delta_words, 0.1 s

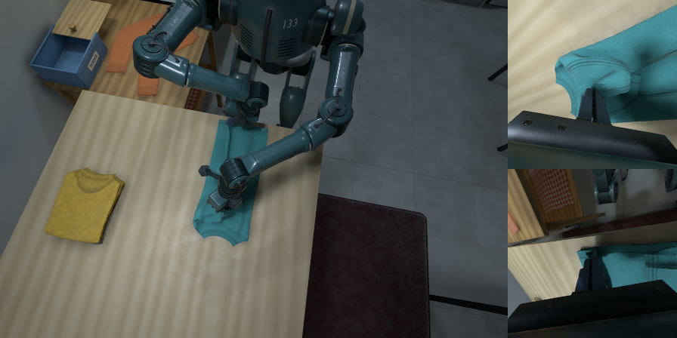R -52 844 476, -43 90 8, 88 43 -17, 3. L -66 828 166, -20 96 -21, 68 29 67, 4. Base. Camera 884, 4 94 33, 100 -4 0

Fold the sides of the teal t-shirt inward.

R right 4 down 6 near 1 tipleft 1 close 2 L right 5 down 12 near 1 cw 1 tipright 1 open 2 B500500500
